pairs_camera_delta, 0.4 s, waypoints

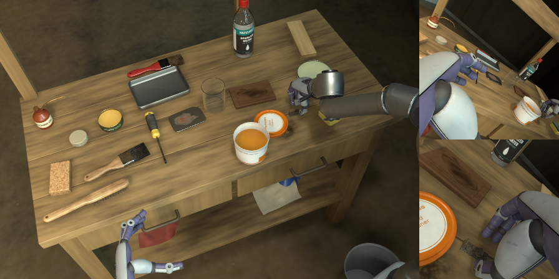R 299 -112 1427, 6 58 81, -32 -76 57, 35, tips 17 27 136, 25 78 138, 6 79 137, -14 76 134. L -114 236 1003, 77 -32 55, 61 62 -49, 106, tips 15 27 126, 30 -130 128, 6 -131 128, -19 -131 124. Camera 1143, -7 -58 -81

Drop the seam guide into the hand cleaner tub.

R: position x=+3 y=+9 z=+14 rotation rx=+0.0 ry=-0.1 rz=+0.0 grip=-6 thumb thumb_x=+0 thumb_y=+5 thumb_z=+0 index index_x=+0 index_y=-5 index_z=+0 middle middle_x=+0 middle_y=-4 middle_z=+0 ring ring_x=+0 ring_y=-1 ring_z=+0 | L: rotation rx=-0.1 ry=+0.0 rz=+0.0 thumb thumb_x=+1 thumb_y=+1 thumb_z=+0 middle middle_x=+0 middle_y=+0 middle_z=+0 ring ring_x=+0 ring_y=-1 ring_z=+1
